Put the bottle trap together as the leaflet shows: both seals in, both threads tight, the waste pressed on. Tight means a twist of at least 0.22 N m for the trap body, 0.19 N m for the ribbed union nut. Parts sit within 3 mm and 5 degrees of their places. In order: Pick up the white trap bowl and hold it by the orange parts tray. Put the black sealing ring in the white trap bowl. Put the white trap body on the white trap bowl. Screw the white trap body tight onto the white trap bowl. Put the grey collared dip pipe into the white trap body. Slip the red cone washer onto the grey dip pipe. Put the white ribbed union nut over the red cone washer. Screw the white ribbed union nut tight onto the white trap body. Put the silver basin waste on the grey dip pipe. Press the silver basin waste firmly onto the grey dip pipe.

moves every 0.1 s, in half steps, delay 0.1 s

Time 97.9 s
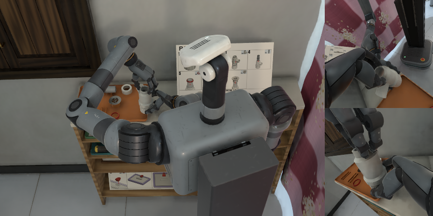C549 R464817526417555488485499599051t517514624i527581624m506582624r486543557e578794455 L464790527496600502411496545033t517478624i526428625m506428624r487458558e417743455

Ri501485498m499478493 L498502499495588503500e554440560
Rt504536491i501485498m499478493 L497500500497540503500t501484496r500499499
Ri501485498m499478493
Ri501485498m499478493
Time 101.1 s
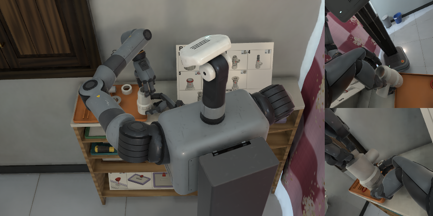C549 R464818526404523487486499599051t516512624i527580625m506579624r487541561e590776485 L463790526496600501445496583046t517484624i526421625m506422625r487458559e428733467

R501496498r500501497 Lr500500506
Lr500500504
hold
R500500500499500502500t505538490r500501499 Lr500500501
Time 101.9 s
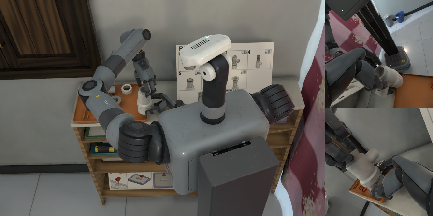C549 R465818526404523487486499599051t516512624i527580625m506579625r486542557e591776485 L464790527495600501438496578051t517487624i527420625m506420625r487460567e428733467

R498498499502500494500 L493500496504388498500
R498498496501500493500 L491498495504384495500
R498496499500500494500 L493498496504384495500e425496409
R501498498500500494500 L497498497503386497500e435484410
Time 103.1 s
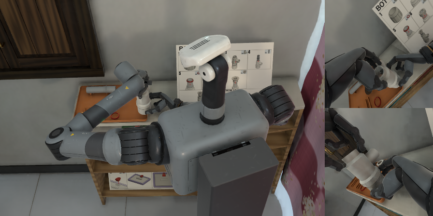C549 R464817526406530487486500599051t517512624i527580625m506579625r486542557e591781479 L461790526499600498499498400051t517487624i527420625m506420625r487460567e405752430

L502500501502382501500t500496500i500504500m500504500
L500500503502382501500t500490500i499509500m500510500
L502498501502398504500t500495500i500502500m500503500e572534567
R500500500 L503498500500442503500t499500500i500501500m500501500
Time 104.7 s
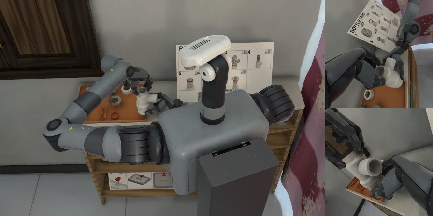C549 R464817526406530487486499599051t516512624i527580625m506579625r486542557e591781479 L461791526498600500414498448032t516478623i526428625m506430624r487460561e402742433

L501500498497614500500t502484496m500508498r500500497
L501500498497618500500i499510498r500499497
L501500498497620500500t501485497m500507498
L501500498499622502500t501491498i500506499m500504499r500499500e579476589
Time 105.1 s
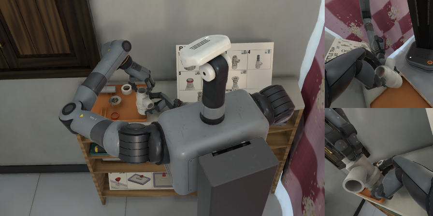C549 R464817526406530487486499599051t516512624i527580625m506579625r486542557e591781479 L461791526500600501409499541033t517478623i526428625m506431624r487459557e416741455

L503500500500622503500t500498500i500501500m500501500r500501501e576450581
L502498501500602503500t500501500i500499500m500499500r500501502e560436562
L500498500499554502500t500501500i500498500m500498500
L498500499500516503500t500501500i500498500m500497500
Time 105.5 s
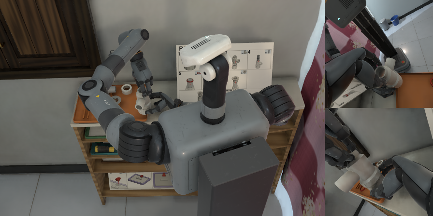C549 R465817526405530487486499599051t517512624i527580625m506579625r486542557e591781479 L462790526501600501456500590036t517481624i526426625m506430624r487460559e428731467

R498500499 Lt500502500i500497500m500497500
Lt500507500i501493500m500492500r500500502
Li501494500m500492500r500500505
Lr500500506
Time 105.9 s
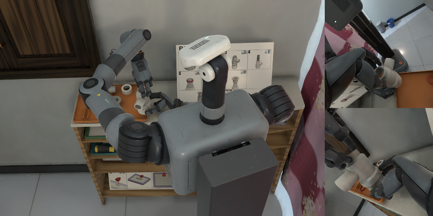C549 R464817526406530487486499599051t517512624i527580625m506579625r486542557e591781479 L461791526500600501456499590045t517485624i526421625m506424624r487460560e428731467

Lt500501500i500499500
R501500498 Lr500500503
hold
hold
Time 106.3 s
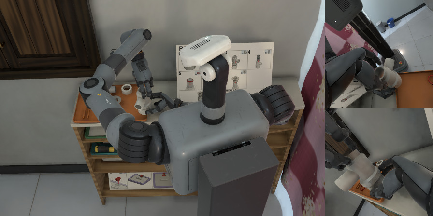C549 R465818526406530487486499599051t517512624i527580625m506579625r486542557e591781479 L461791526500600501456499590051t517487624i527419625m506420624r487460566e428731467

hold
L501500498500456500500e475498486
L501500498500410500500
L497498500500394500500
L496498499500392500500e425500431
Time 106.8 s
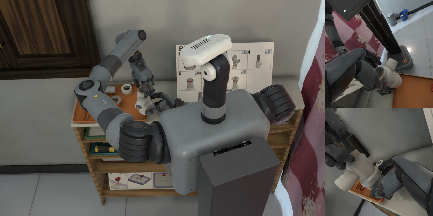C549 R465817526405530487486499599051t517512624i527580625m506579625r486542557e591780479 L462791526499600501430498572051t517487624i527419625m506420624r487460566e423731463

L498498499500390500500
L501498498501390498500
L503498500501394498500e441482421
L502500501500396500500
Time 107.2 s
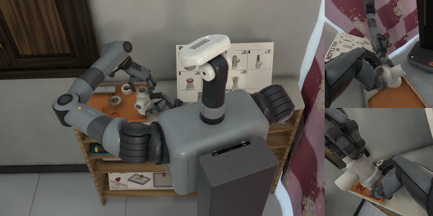C549 R465818526406530487486499599051t517512624i527580625m506579625r486542557e591780480 L461791526497600499400497499051t517487624i527419625m506420624r487460566e408731448

L500500500500404500500
L501500498503412500500
L503498500503416500500e484508463
L506498500503414500500e495556469
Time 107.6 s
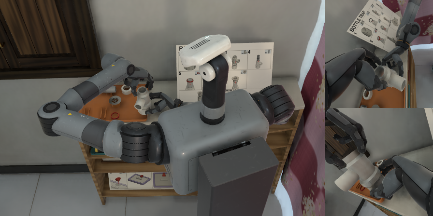C549 R465817526406530487486499599051t517512624i527580625m506579625r486542557e591780480 L461791527497600497425496434051t517487624i527419625m506420624r487460566e400726436

L504500498502410501500e504584474
L500500500503402503500
L499498502503396503500
L502498501503392503500
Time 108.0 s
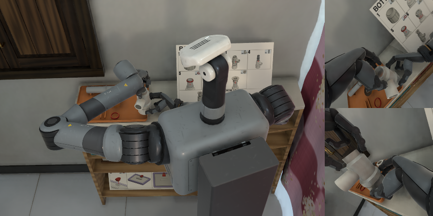C549 R465817526406530487486499599051t517512624i527580625m506579625r486542557e591780479 L461791526499600496483496402051t517487624i527419625m506420624r487460566e401739432

L502500501502392504500t500498500i500502500m500502500
L502500501502392504500t500492500i499508500m500508500
L502498501502396504500t500496500i500505500m500505500e568538571
L503498500500432506500t500491499i500504499m500504499r500500499
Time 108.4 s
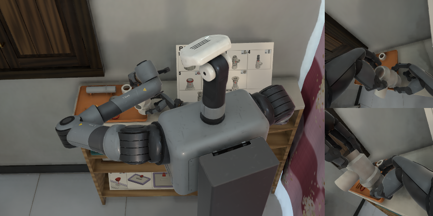C549 R465817526406530487486499599051t517512624i527580625m506579625r486542557e591780479 L461791527501600497559497419046t517485624i526422625m506422624r487460566e411750442

L501500498499480504500t500499500i500502500m500501500r500500501
L498498499500540500500t500496500i500505500m500504500
L497500500500590497500t500502500r500500501
L497500497500614497500i500504500m500501500e430452427
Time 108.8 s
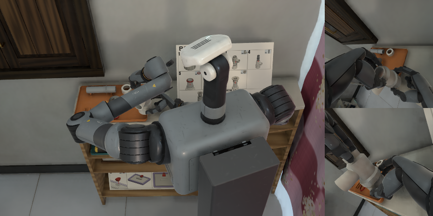C549 R465818526406530487486499599051t517512624i527580625m506579625r486542557e591781479 L461791527500600497572498430037t517480624i526427625m506426624r487460567e414751446

L498500499500620497500t500486498i500505499m500505499r500500498
L501498498500616497500t502471492i499510497m500510496r500500497
Rt503538490m500483496 L503498500500610497500t503465489i499514496m500514495r500500497e468438467
L500498500501602496500t502470490i499513496r500500497
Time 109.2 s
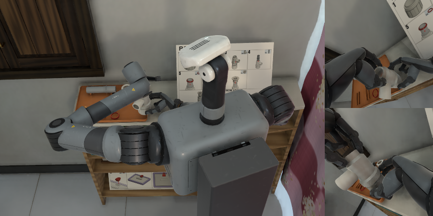C549 R465818526406530487486499599051t518512624i527580625m506578624r486542557e591781479 L461791527498600496495496400033t517478624i526429625m506428624r487460566e402741433

L497498500501594496500t502473492i499514497m500516495r500500497
L497500500498590496500t501476493i499513497m500515495r500500497
L499498502497590497500t501478494i499511497m500513496r500500497
L502498501500592497500t501481495i499510498m500511497r500500497
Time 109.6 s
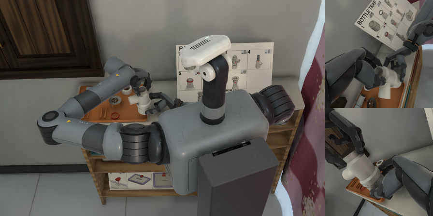C549 R465818526406530487486500599051t518512624i527580625m506578625r486542557e591780479 L461791526498600498430497428032t517477623i526429625m506427624r487460562e400732434

L502498501500598497500t500484496i499508498m500509497
L502498501497610497500t500485496m500510497r500499498
L503498500497618497500t500485497r500499498
L503500500497620497500t500484496e578494593
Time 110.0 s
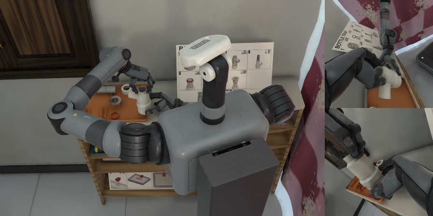C549 R465817526406530487486500599051t518512624i527580625m506579625r486542557e591781479 L461791526498600499400498494033t517477623i526429624m506427624r487459559e407734446

L504500501498622499500t500490498i500505499m500506498
L504498501498622499500t500498500i500501500m500501500r500500501e590484577
L503498500498604499500t500501500i500499500m500499500e574476558
L501496498498556499500t500501500i500498500m500498500
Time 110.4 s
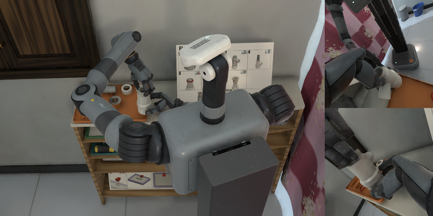C549 R465818526406530487486500599051t517512624i527580625m506579625r486542557e591780479 L461791526500600500433500574034t517478623i526429624m506428624r487459557e424733464

L500498497499518502500t500501500i500498500m500497500
L498500499t500502500i500497500m500497500
Lt500508500i501493500m500493500r500501503
Lm500495500r500501505
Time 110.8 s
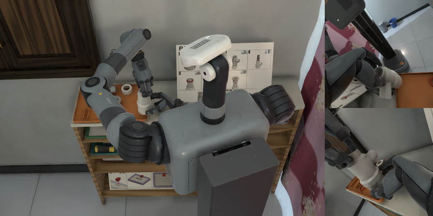C549 R465817526406530487486499599051t516512624i527580625m506579625r486542557e591780479 L461791526500600499453501588038t517480624i526426625m506424625r487459558e429731468

Lt500505500r500501506
Lr500500505
L498500499500482500500
L498500499502436501500r500500502
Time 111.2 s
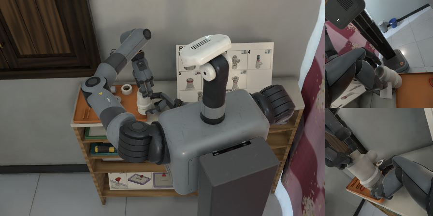C549 R465817526406530487486499599051t516512624i527580625m506579625r486542557e591780479 L462791526499600499453501588051t517487624i527420625m506420625r487460565e430731468

L498500499503398503500e425502446
L500498497502384501500
L500498497502382501500
L501498498502380501500e424488414
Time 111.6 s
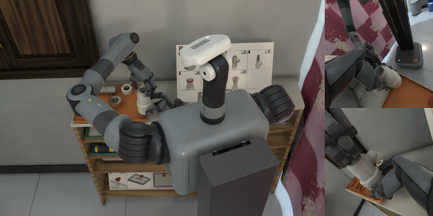C549 R465818526406530487486499599051t516512624i527580625m506579625r486542557e591780479 L461791526497600499410498543051t517487624i527420625m506419625r487460566e417731458

L501500498504386501500
L503500497504398501500
L503500497503408500500e466470445
L501502498503414500500
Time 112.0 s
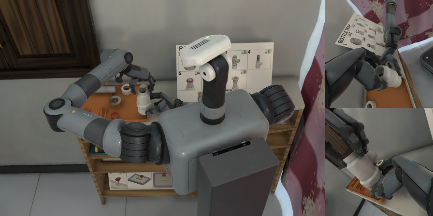C549 R465817526406530487486499599051t516512624i527580625m506579625r486542557e591780479 L461791527496600498408495462051t517487624i527420625m506419625r487460566e403728441

L504500498504418501500e484512463
L507500498504418501500e493562465
L504500498504408501500e509608474
L500500500506392502500e525610492
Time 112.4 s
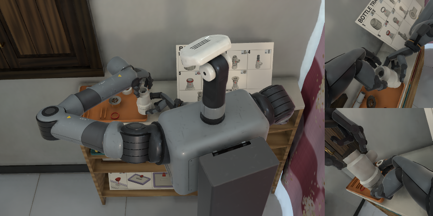C549 R465817526406530487486499599051t516512624i527580625m506579625r486542557e591780480 L462791526496600497447495415051t517487624i527420625m506419625r487460566e400730433

L499500502506382502500
L502498501505380504500t500499500i500501500m500501500
L503500503505380504500t500493500i499507500m500507500
L503498503505382504500t500489500i499511500m500511500e574546576
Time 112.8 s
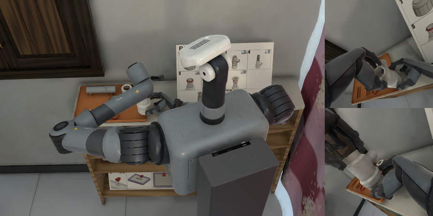C549 R465817526406530487486499599051t516512624i527580625m506579625r486542557e591780480 L461791526498600497528497404051t517487624i527420625m506420625r487460567e407749436

L503498500502418504500t500493499i500503500m500503499
L501498498t501482497i499508499m500508498r500500498
L500500497499528502500t503471491i499513496m500513495r500500497
L498500499497582500500t504467489i499517496m500517495
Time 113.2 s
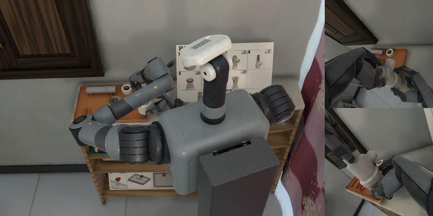C549 R465817526406530487486499599051t516512624i527580625m506579625r486542557e591781479 L461791527498600498576500436035t517478623i526427625m506426624r487460566e417756447

L498500496497612497500t503470490m500515495r500500497e429452432
L500500497497620497500t503470490i499517496m500517495r500500497
L501500498497618497500t502472491i499516496m500516495
L501500498497612497500t502475493i499514497m500513496r500500497e465436470
